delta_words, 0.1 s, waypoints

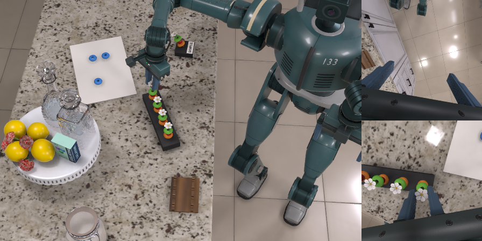R -92 1409 1114, -11 99 -9, -65 0 76, 23. L 410 1173 726, 0 100 0, 84 0 -54, 110. Base. Camera 1526, 0 83 56, 100 0 0

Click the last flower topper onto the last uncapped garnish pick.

R right 1 down 7 away 1 tipaway 0 close 11 B500500500
